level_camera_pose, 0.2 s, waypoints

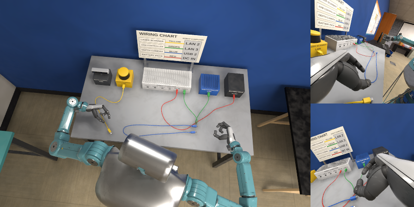R 359 1252 384, -74 50 44, 49 -4 87, 8, tips 18 30 106, 18 64 108, 7 43 74. L -302 1316 465, 55 50 -67, -78 4 -62, 15, tips 15 -26 124, 15 -68 125, 6 -43 74. Base. Camera 1434, 1 92 40, 100 -1 0
R590813346426550544549496587008t500500500i500500500m500500500 L424829366555550433422504438015t500500500i500500500m500500500 B500500500

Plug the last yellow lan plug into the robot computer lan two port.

R590813346426550544549496587009 L425829366555550433422503438015i500501500 B494527499
